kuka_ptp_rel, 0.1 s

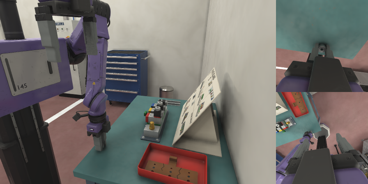R joints 145 23 60 83 99 117 -171, 478 -105 424, 0 0 -100, 0 -100 0, 94. L joints 131 -9 28 120 -44 -23 91, 356 67 15, 0 0 -100, 18 -98 0, 25. Torso joints 799. Base. Camera 773 -366 468, -44 82 -35, 88 47 -2

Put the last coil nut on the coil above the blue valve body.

L: PTP_REL {A1 0.40, A2 0.41, A3 0.27, A4 0.23, A5 0.26, A6 -0.47, A7 -0.08}
L: GRIP(17.7)
